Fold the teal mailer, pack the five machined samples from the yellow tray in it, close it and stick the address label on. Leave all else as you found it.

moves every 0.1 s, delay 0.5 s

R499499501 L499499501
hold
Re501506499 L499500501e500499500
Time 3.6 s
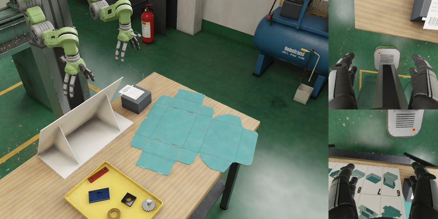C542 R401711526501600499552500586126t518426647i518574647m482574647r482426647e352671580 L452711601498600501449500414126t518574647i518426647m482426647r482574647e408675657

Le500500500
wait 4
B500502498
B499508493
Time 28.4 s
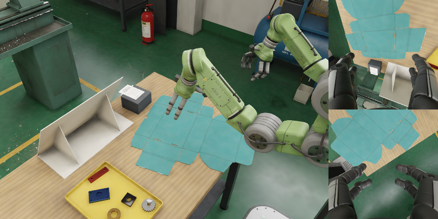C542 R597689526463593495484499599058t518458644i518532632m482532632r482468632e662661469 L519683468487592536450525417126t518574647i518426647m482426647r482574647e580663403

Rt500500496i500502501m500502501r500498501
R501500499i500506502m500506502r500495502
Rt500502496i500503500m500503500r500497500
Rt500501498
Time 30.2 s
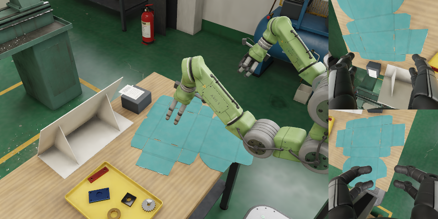C542 R591695528454588494528521594044t518470631i518530630m482530630r482470630e661669471 L519693467487593536450525417126t518574647i518426647m482426647r482574647e580671403

R500520499e499521501 L501520499e499521501
R501520499e499521501 L501521499e499521501
R501520499e499521501 L501520499e499520501
R501519499e499520501 L501519500e499519501
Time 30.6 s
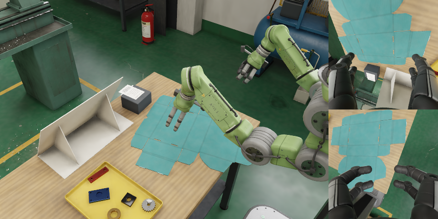C542 R591703528454588494528521594044t518470631i518530630m482530630r482470630e661678471 L519701467487592536450525417126t518574647i518426647m482426647r482574647e580680403

R501519499e499519501 L501519500e499519501
R501519499e499519501 L501519499e499519501
R501519500e499519501 L500518499e499519501
R501518500e499519501 L500518499e499519501
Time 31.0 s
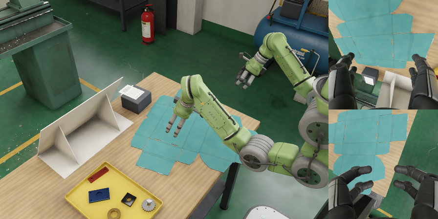C542 R591712528454588494528521594044t518470631i518530630m482530630r482470630e661687471 L519710467487592536450525417126t518574647i518426647m482426647r482574647e580689403

R501518499e499519501 L501518499e499519501
R500516499e499518501 L501516499e499518501
R500513499e498516502 L501512499e498515501
Re498510502 L501506500e497510502
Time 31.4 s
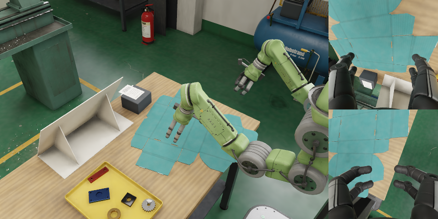C542 R591720528454588494528521594044t518470631i518530630m482530630r482470630e661695471 L519718467487592536449525417126t518574647i518426647m482426647r482574647e580697403

Le497504501
R501499499 L500500499
hold
hold
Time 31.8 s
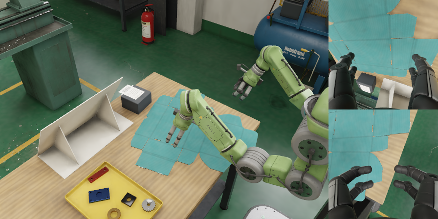C542 R591727528454588494528521594044t518470631i518530630m482530630r482470630e661702471 L519724467487592536449525417126t518574647i518426647m482426647r482574647e580704403

L507505518495498498500
L513511536490495497500
L516515545487494497500
L516518543487494497500
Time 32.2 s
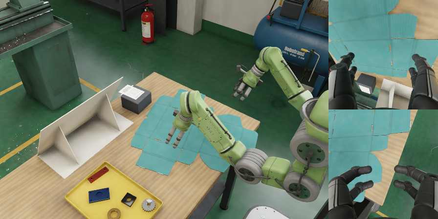C542 R591727528454588494528521594044t518470631i518530630m482530630r482470630e661703471 L519725467487592536449525417126t518574647i518426647m482426647r482574647e579705403

L517521541487495496500
L517525538488495495500
L513531530489496495500
L507535520491497495500
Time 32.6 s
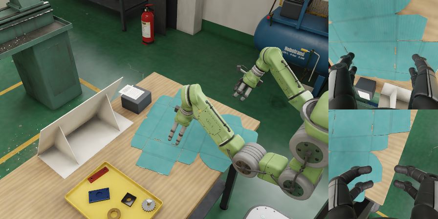C542 R591727528454589494528521594044t518470631i518530630m482530630r482470630e661703471 L523729479489596524455517412126t518574647i518426647m482426647r482574647e577701412

L503529510495499496500
L502520503
L501514498
L501512496
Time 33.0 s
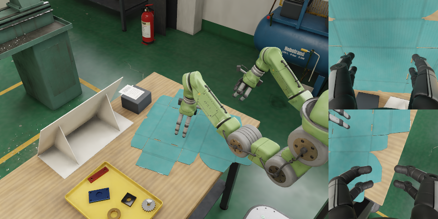C542 R592727528454588494528521594044t518470631i518530630m482530630r482470630e661703471 L529740494495600505461503408126t518574647i518426647m482426647r482574647e575695428

L500507497
hold
L500505498
hold
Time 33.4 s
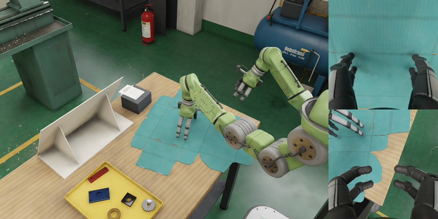C542 R591727528454588494528521594044t518470631i518530630m482530630r482470630e661703471 L530750497499600500462500407126t518574647i518426647m482426647r482574647e573695431

L502505497500499500500
L509505494
L517505490500498499500
L522505488500496499500
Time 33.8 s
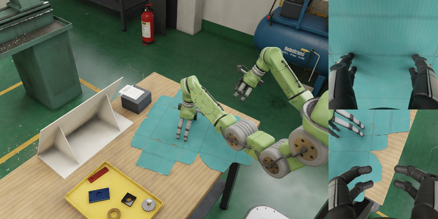C542 R592727528454588494528521594044t518470631i518530630m482530630r482470630e661703471 L530751496498600501462500407126t518574646i518426646m482426646r482574646e573696431

L524505489499494499500t501498501i500502501m500502501r500498501
L524504490499492499500
L523504491500491499500t501497501
L522504493500489499500i500503501
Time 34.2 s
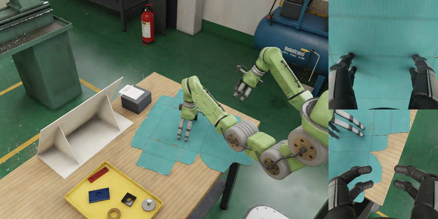C542 R591727528454588494528521594044t518470631i518530630m482530630r482470630e661703471 L532751495497600501464500407126t518575646i518425646m482425646r482575646e576697429

L521505496500487499500r500498501
L521505498499484499500m500502501
L520505499499483499500r500497501e508505497
L519505500500482499500t500497502
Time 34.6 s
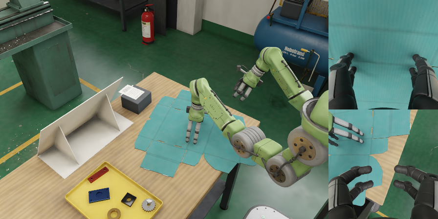C542 R592727528454588494528521594044t518470631i518530630m482530630r482470630e661703471 L541751492497600501473500404126t518575646i518425646m482425646r482575646e581700425

L516505501500482499500
L515504502500481499500m500503501
L513504502500482499500
L509504501500488499500t501497501i500498500
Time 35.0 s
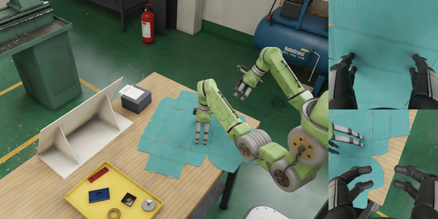C542 R591727528454588494528521594044t518470631i518530630m482530630r482470630e661703471 L548751491497600500494500400126t519574646i518427647m482425647r482574647e585701422

Lm500502500
Lt502497500i500497499
hold
R498501500499500498500 L499503498
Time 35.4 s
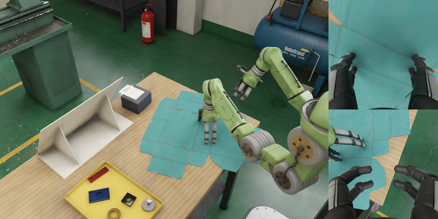C542 R591727528454588494528521594044t518470631i518530630m482530630r482470630e661703471 L553751492497600500518500402126t518574647i518429647m482426647r482574647e588700422

R484506505496498493500 L485494495i500497499m500501501
R469512510493496486500 L468486492
R460516512492495483500 L453485489t499500500m500499500r500501500
R460518511492496483500 L446491485t499502500i500501500
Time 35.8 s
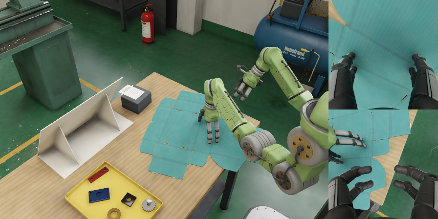C542 R591727528454588494528521594044t518470631i518530630m482530630r482470630e661703471 L554751492498600500522500402126t519574646i518427647m482427646r482573647e588700422

R462522508492496485500 L445496484
R465525505493496486500 L449500486
R472531502495497489500 L459510489
R480533500497498493500 L470518491
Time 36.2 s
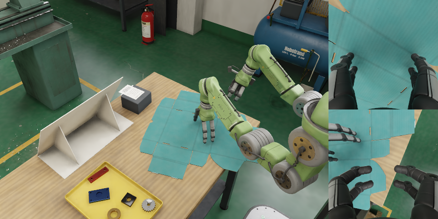C542 R582732531469594484528525593044t518470631i518530630m482530630r482470630e649697483 L543747490498600500522500403126t519572647i518425646m482427647r482573647e583697423

R490524499 L485515494
L496505497
R501501499501501501500 Lr500499500
hold
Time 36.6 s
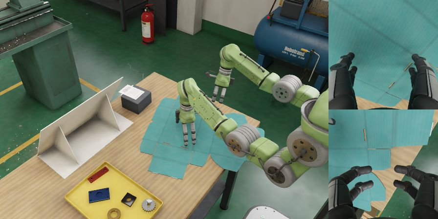C542 R567743534491596472528529591044t518470631i518530630m482530630r482470630e630689496 L522748485499600499523500403126t519574647i518426647m482427647r482574647e572695424

R499501499
R498506499
R497511498 Lt499500500i500501501
R497510495
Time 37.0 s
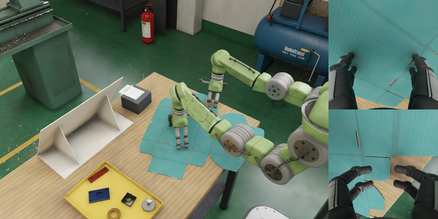C542 R565749533493595471528530591044t518470631i518530630m482530630r482470630e627690498 L518751484498600500523500403126t519574647i518425646m482425646r482574647e570695424

R497505493
R498502491 Lm500502501r500499501
R499502491
R499502493i500500501m500500501 Li500502501
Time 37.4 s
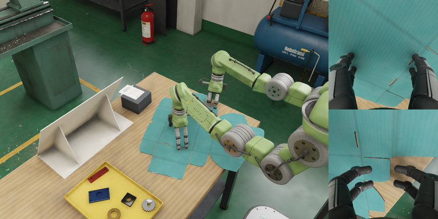C542 R564752533493595471528530591044t518470631i518530630m482530630r482470630e627692498 L518751484498600499523500403126t519574647i518425646m482425646r482574646e570696424

Lt500500499i500502500
Lr500498500
Ri500500501m500500501
R500501497498499500500
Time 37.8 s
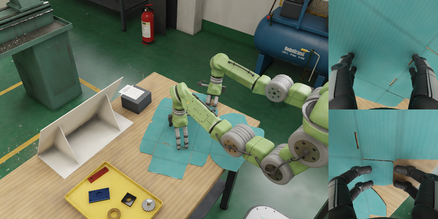C542 R563753531493596472528529591044t518470631i518530630m482530630r482470630e627692496 L518751484498600500523500403126t518574647i518425647m482426646r482574647e570696424

R500497498494499501500 Lt500499501
R500493498488500503500i500500501m500500501e497492514 Li500502501r500498501
R500490499485500505500i500499501m500499501e497489519
R500489500484500505500e496486521
R500488500484500505500i500497500m500497500e496484521 Lr500497502
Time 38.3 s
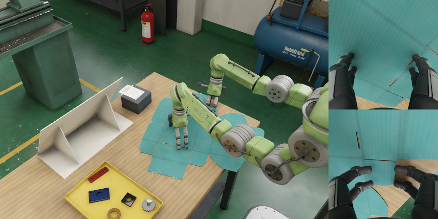C542 R563753531493596472528529591044t518470630i518530630m482530630r482470630e627692496 L517751483498600500523500403126t518574646i518426646m482426647r482575646e570696424

R500489499485500504500e496488521
R500489499486500504500i500496499 Lt500498501m500502500
R500489498486500504500m500497499
R500487496484500505500i500496498m500496498 Lr500496501
